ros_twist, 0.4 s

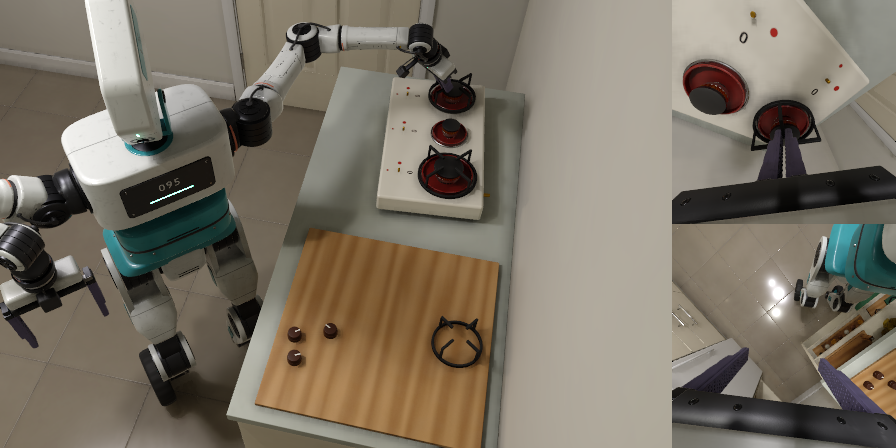R 330 -291 283, 0 0 -100, 0 100 0, 128. L 13 857 140, -6 49 -87, -99 -12 0, 6. Base. Camera 1138 -163 1452, -52 30 -80, 50 87 0

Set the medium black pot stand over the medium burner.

right_twist: {linear: {x: 0.000, y: 0.000, z: 0.000}, angular: {x: 0.00, y: 0.00, z: 0.00}}
right_gripper: {position: 0.128}
left_twist: {linear: {x: -0.001, y: -0.001, z: -0.021}, angular: {x: 0.00, y: 0.00, z: 0.00}}
left_gripper: {position: 0.000}
cmd_vel: {linear: {x: 0.000, y: 0.000}, angular: {z: 0.000}}
